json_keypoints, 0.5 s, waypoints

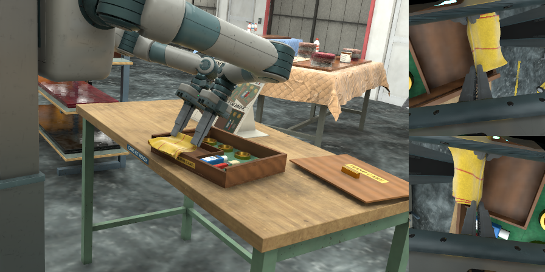R 488 -53 73, -50 0 -87, 87 -1 -50, 4. L 488 57 72, -50 0 -87, -87 0 50, 3. Base. Camera -496 -1137 526, 66 70 -28, 74 -66 9
{"right": {"points": [547.6, -53.0, 176.9, 477.5, -52.8, 78.8, 498.6, -53.0, 66.7]}, "left": {"points": [547.4, 57.1, 176.4, 477.8, 56.6, 77.9, 498.1, 56.5, 66.4]}, "base": [0.0, 0.0, 0.000]}

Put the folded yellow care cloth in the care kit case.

{"right": {"points": [579.1, -53.6, 150.6, 504.5, -53.7, 56.0, 521.2, -53.8, 45.0]}, "left": {"points": [579.7, 57.1, 148.6, 505.3, 56.6, 53.9, 522.0, 56.5, 42.9]}, "base": [-0.1, 0.1, 0.000]}
